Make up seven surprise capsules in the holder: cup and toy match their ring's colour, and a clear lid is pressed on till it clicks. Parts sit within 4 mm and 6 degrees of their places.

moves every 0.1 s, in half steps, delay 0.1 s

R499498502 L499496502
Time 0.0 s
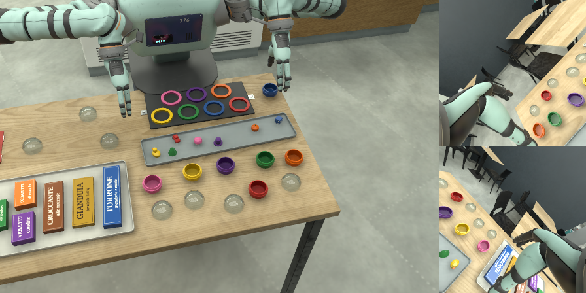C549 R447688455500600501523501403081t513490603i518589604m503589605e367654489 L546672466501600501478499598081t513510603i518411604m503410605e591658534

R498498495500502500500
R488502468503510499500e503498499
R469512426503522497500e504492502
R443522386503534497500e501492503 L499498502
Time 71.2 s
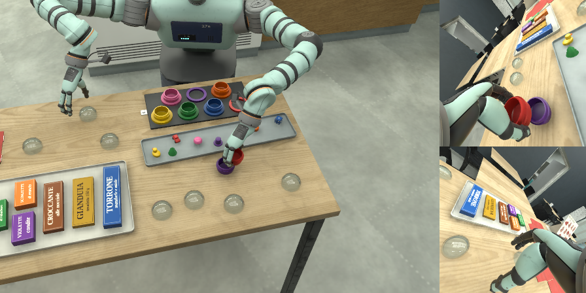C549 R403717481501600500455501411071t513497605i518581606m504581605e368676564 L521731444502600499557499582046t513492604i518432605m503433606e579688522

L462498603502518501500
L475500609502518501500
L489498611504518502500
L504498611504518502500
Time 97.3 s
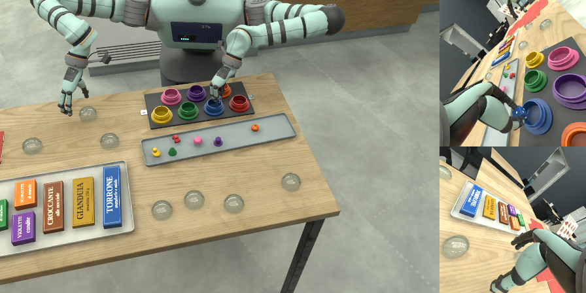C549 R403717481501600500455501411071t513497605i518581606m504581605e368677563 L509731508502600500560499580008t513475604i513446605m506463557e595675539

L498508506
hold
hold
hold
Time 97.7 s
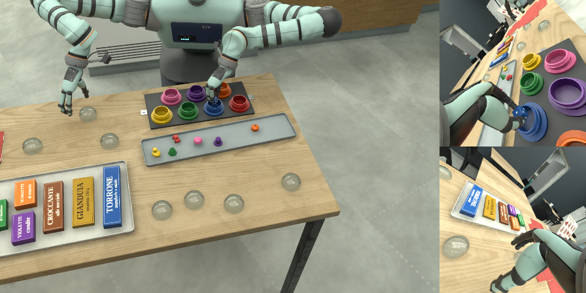C549 R403717481501600500455501411071t513497605i518581606m504581605e368677563 L507733509502600500560499580008t513475604i513446605m506463557e593675537

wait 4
L502498501
hold
hold
hold
L504500502
L506506501
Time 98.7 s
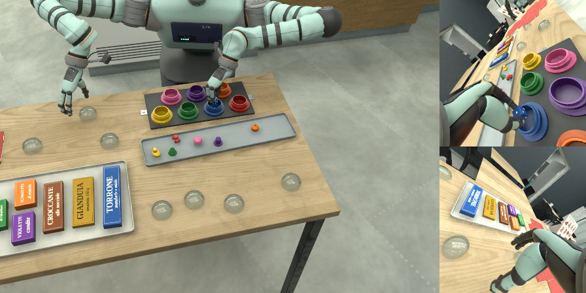C549 R403717481501600500455501411071t513497605i518581606m504581605e368677563 L507733509502600500560499580008t513475604i513446605m506463557e593675537

L506512501
L502516501
L501514503
L501510503
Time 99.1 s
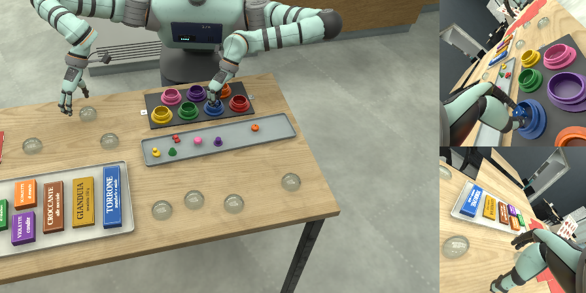C549 R403717481501600500455501411071t513497605i518581606m504581605e368677563 L508737509502600500560499580008t513475604i513446605m506463557e594677536

L501506503
L501504503
hold
hold
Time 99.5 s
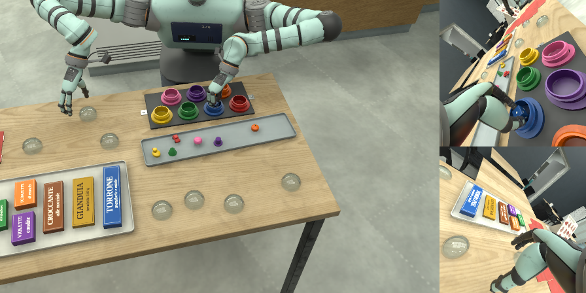C549 R403717481501600500455501411071t513497605i518581606m504581605e368677563 L508738509502600500560499580008t513475604i513446605m506463557e594678536

hold
Lt500498499i501502499
Lt499500500i500501500
Lt500501500i500499500
Lt500502500i499498500
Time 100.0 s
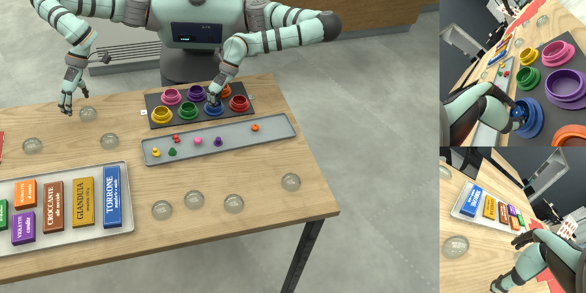C549 R403717481501600500455501411071t513497605i518581606m504581605e368677563 L508738509502600500560499580009t513476604i513446605m506463557e594678536

Li500497500
Lt500503500i500497500
Lt500505500i500495500
Lt501506500i500495500
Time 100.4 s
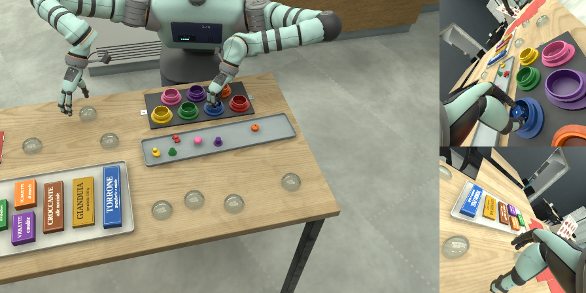C549 R403717481501600500455501411071t513497605i518581606m504581605e368677563 L508738509502600500560499580010t513477604i513445605m506463557e594678536

Lt500506500i499494500
Lt500507501i499493501
Lt500508501
Li499492501
Lt500509501i499491501
Lt500510502
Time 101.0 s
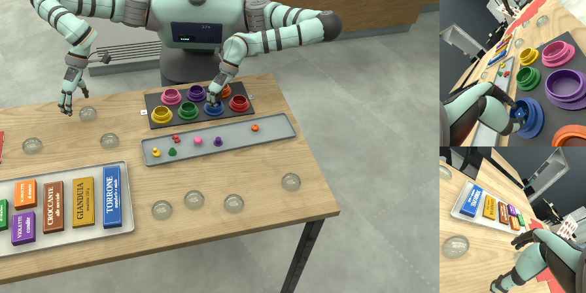C549 R403717481501600500455501411071t513497605i518581606m504581605e368677563 L508738509502600500560499580011t513477603i513445604m506463557e594678536

Li499490502
L501496503t500504501i500496501m500500506
L501492503t500498500i500502500m500500504
L501486503t500497500i500503500m500500501
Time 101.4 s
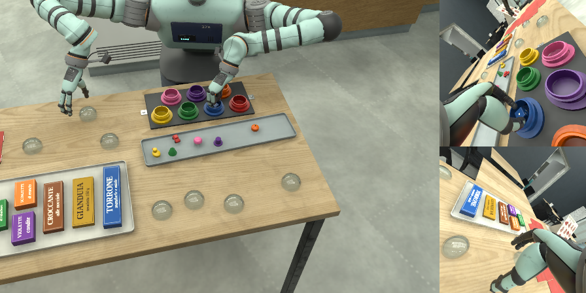C549 R403717481501600500455501411071t513497605i518581606m504581605e368677563 L508738509502600500560499580010t513477604i513444605m506463560e594678536

L499478502m500500498
L499472502t499502500i499498500m500500502
L501472503
L501504503i500498500m500500502
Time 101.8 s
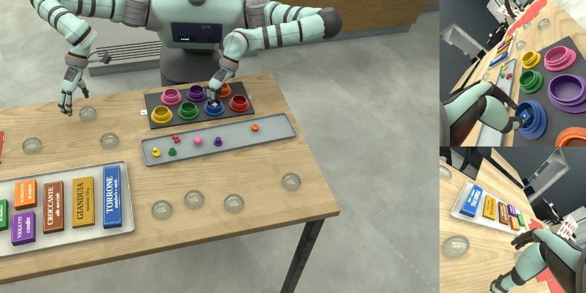C549 R403717481501600500455501411071t513497605i518581606m504581605e368677563 L508734509502600500560499580008t513475604i513446605m506463560e594676537

Lm499500501
hold
Lm500500501
hold
L501496503
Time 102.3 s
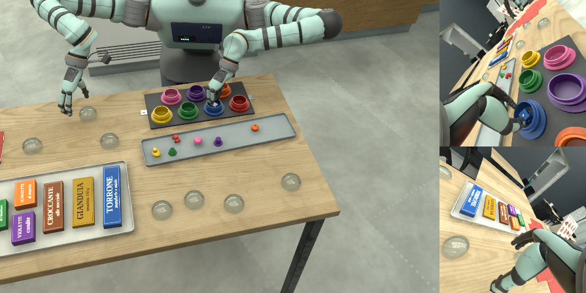C549 R403717481501600500455501411071t513497605i518581606m504581605e368677563 L508735509502600500560499580011t513478604i513444605m505463562e594677536

L501494503
L502488501
L500480500
L499476502
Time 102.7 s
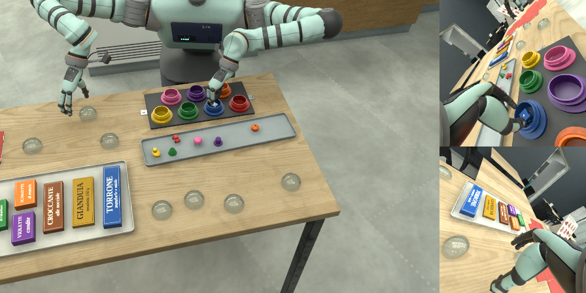C549 R403717481501600500455501411071t513497605i518581606m504581605e368677563 L508734509502600500560499580011t513478604i513444605m505463563e594676537

L500480504
L501488503
hold
hold
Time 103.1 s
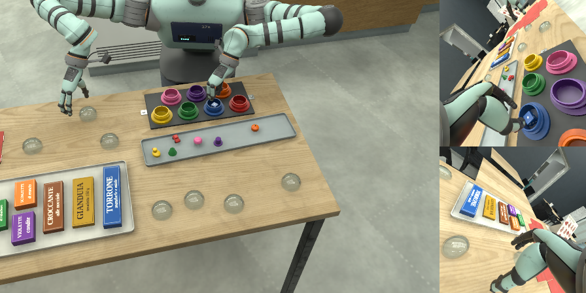C549 R403717481501600500455501411071t513497605i518581606m504581605e368677563 L508731509502600500560499580011t513478604i513444605m506463563e594675538

hold
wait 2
L503496497500502500500t500505500i499494500
L509494489500506500500t500507500i499492500
L519494476499512502500i500494500
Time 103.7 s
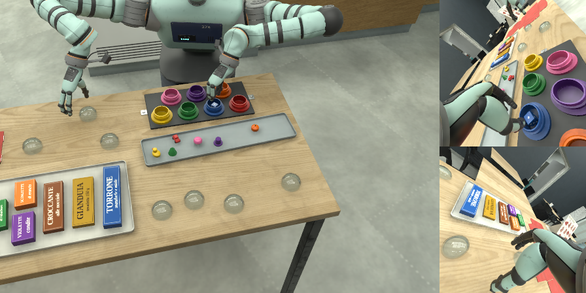C549 R403717481501600500455501411071t513497605i518581606m504581605e368677563 L508731508502600500561499579013t512479604i513443605m506463563e594675538

L531494463499516502500
L545494452500522500500
L556494446500528500500
L566496448498532499500
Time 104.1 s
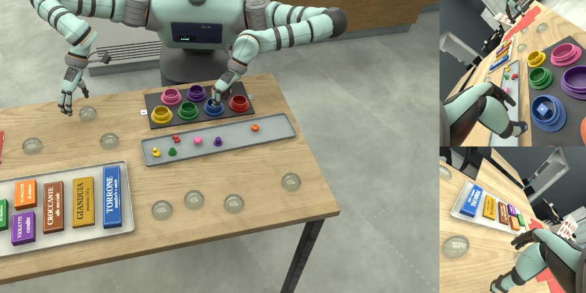C549 R403717481501600500455501411071t513497605i518581606m504581605e368677563 L515730500501600500570499571022t512484604i513437605m505463563e600679541

L573498453498532499500
L575500463498530499500
L571502472498528499500
L560506482498522499500
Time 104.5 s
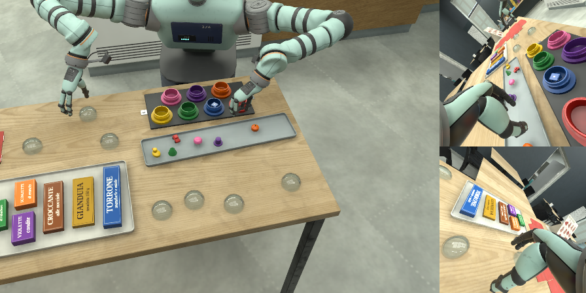C549 R403717481501600500455501411071t513497605i518581606m504581605e368677563 L530730489501600499585500553022t512485604i513437605m505463563e607685547

L545510491500518500500
L528510497501512498500
L513508499501506498500
L504504502
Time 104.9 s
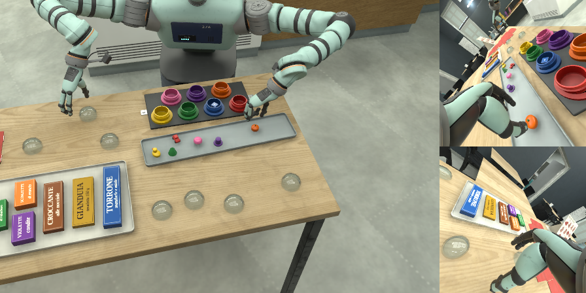C549 R403717481501600500455501411071t513497605i518581606m504581605e368677563 L540732486501600499592500540022t512485604i513437605m505463563e610688550

L499500502498502499500
hold
L501496503500500500500
hold
